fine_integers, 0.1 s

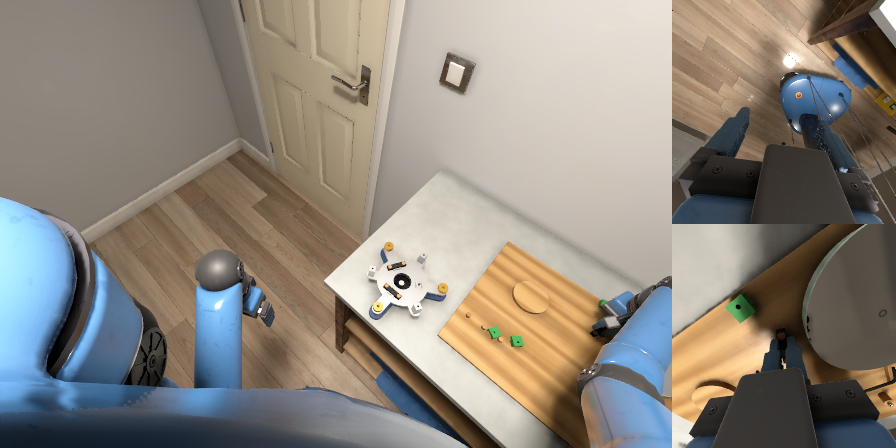R 521 -544 26, 0 -1 -100, -72 -70 0, 11. L 264 287 110, 0 0 -100, 0 -100 0, 94. Base. Camera 98 22 836, 53 17 -83, 31 -95 0
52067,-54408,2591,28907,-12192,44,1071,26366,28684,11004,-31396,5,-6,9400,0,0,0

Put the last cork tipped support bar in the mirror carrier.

52065,-54368,4007,28907,-12192,48,0,26364,28685,11005,-31397,5,-9,9400,8,13,0
